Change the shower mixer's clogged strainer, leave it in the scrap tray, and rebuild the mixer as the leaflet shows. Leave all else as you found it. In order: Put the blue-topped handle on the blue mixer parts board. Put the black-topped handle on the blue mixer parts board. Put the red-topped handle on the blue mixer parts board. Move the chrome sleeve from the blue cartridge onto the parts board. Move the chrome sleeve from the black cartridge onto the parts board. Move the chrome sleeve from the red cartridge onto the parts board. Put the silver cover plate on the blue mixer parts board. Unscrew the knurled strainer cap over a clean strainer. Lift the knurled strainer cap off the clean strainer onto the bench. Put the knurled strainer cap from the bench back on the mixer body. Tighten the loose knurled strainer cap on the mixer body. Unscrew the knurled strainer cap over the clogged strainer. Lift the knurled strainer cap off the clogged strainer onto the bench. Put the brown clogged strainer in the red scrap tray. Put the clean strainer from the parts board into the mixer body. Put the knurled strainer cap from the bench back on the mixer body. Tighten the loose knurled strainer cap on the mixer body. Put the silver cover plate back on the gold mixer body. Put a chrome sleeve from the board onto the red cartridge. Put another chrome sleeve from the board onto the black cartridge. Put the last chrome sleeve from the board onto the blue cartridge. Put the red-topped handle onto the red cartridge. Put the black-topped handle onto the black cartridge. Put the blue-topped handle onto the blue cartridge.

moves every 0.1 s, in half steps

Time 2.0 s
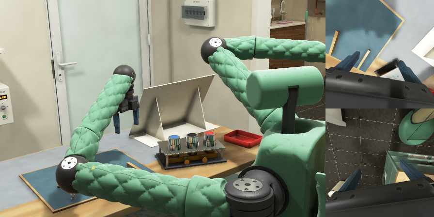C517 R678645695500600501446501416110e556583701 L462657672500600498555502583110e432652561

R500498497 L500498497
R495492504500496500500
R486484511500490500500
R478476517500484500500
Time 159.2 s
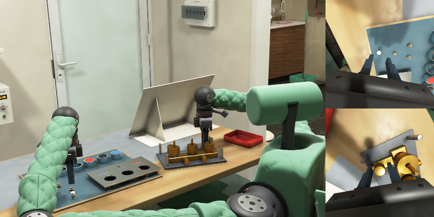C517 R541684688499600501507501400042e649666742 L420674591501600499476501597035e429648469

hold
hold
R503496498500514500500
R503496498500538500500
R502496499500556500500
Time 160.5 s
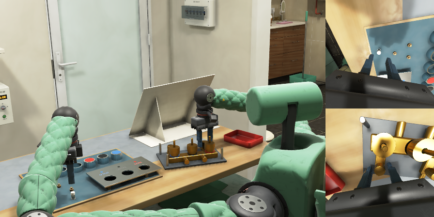C517 R542684689501600501414501449042e649666742 L420674591501600499476501597035e429648469

R502496499500564500500
R502496499500564500500
R500498497500564500500
R500498497500564500500
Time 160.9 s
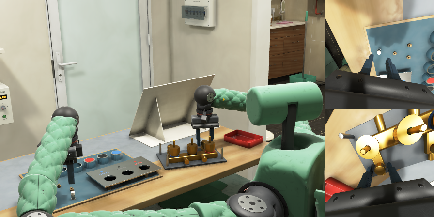C517 R542684689501600500400501493042e649665742 L420674591501600499476501597035e429648469

R500498497500564500500
R500498497500564500500
R500498497500564500500
R502496499500562500500
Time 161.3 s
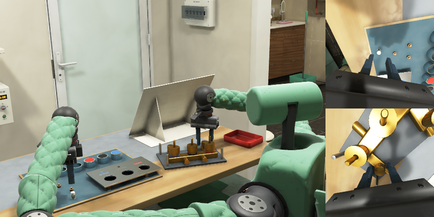C517 R542684689501600499408502539042e650665742 L420674591501600499476501597035e429648469

R502496499500564500500
R502496499500564500500
R502498499500564500500
R500498497500564500500
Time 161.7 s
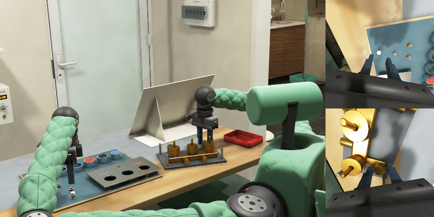C517 R543684689501600498435502576042e650665742 L420674591501600499476501597035e429648469

R500498497500564500500
R500496497502564499500
R502496499502564499500
R502496499500564500500
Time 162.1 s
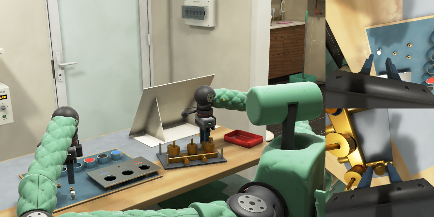C517 R543684689501600498476502597042e650664742 L420674591501600499476501597035e429648469

R502496499500550500500
R500496497500526500500
hold
hold
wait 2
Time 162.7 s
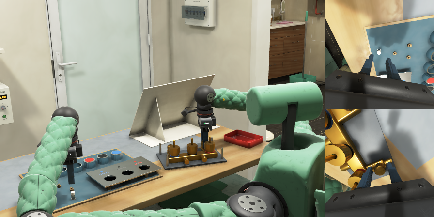C517 R543684688501600498493502600042e650664742 L420674591501600499476501597035e429648469

R502498499
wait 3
R500496497500500500493
hold
hold
R502498499501500502493
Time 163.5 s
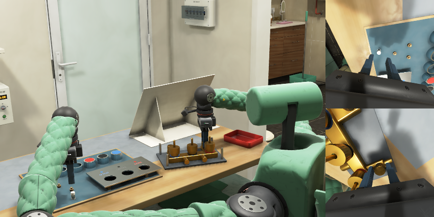C517 R543684688501600498493502600035e650664742 L420674591501600499476501597035e429648469

hold
R503498498500500500493
R500496497
R500496497500500500493
